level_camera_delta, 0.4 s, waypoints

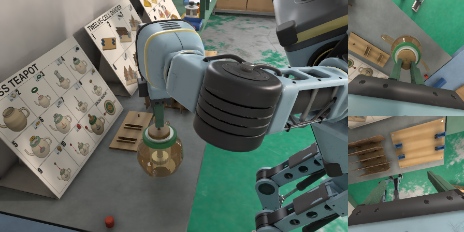R 118 336 1176, 0 100 0, 23 0 97, 110. L -40 440 607, 0 100 0, 19 0 -98, 23. Base. Camera 1409, 0 58 82, 100 0 0

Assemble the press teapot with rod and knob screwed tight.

R500500500 L500503500500500500477 B500500500
